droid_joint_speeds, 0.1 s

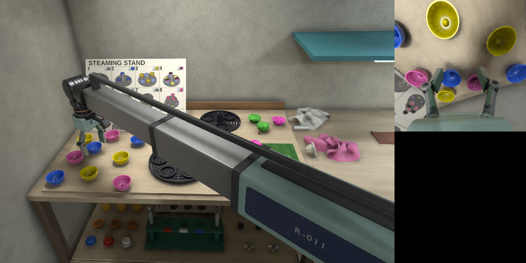R joints 20 89 205 297 0 -89 -15, 954 -327 868, 0 0 -100, 8 100 0, 73. Torso joints 630. Base. Camera 272 268 1456, 35 -76 -55, -91 -40 -3

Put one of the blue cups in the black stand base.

[0.02, -0.01, 0.083, -0.001, -0.03, 0.00, -0.90, 0.24, 0.000, 0.000, 0.000, 0.00]
